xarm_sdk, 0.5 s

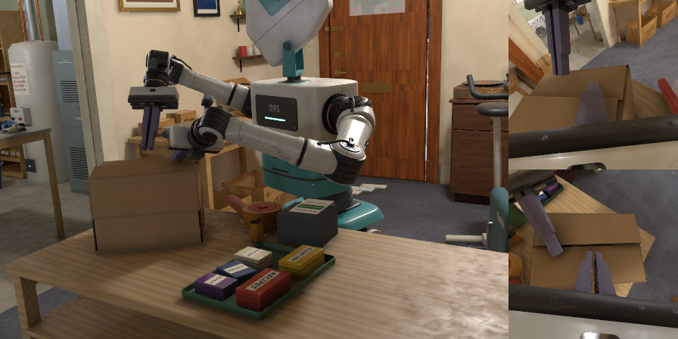R 551 -25 240, 42 43 -80, 75 -66 4, 6. L 503 41 209, -6 -90 -43, -96 17 -22, 0. Base. Camera 1144 1340 517, -55 -80 -24, -82 57 -6
right.set_servo_cartesian([550.9, -24.9, 239.7, 177.2, -37.0, 50.7])
right.set_gripper_position(39)
left.set_servo_cartesian([502.5, 41.5, 209.2, -152.7, -60.7, -124.4])
left.set_gripper_position(0)
base.move(0.0, 0.0, 0.0)

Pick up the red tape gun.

right.set_servo_cartesian([422.6, 34.9, 240.9, 170.5, -18.4, 68.8])
right.set_gripper_position(348)
left.set_servo_cartesian([502.7, 41.7, 195.5, -155.5, -59.7, -122.1])
base.move(0.1, -0.1, 0.0)
